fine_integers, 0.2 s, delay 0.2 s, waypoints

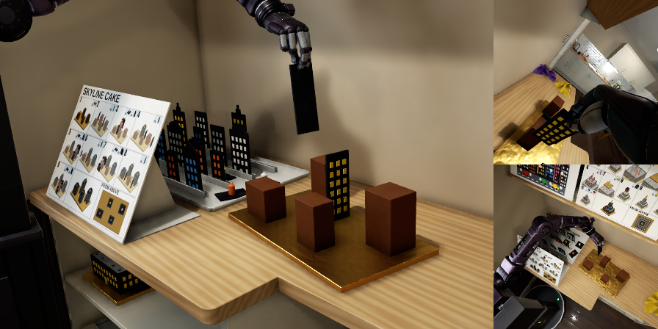R -171 -683 318, -25 0 -97, -97 -5 25, 0, tips 12 33 105, 19 46 106, 5 46 105, -9 35 50, -18 34 45. Base. Camera -1126 -41 486, 84 -44 -31, -48 -87 -8
-17052,-68282,31765,21322,-20372,-2728,46,1195,3302,10483,1947,4593,10575,468,4623,10539,-878,3504,4979,-1775,3374,4523,0,0,0

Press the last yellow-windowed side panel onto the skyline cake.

-16558,-67766,32251,21307,-20274,-2682,0,1233,3931,10284,1879,4245,10460,456,4295,10385,-854,3487,4992,-1710,3318,4562,-1430,-793,-381
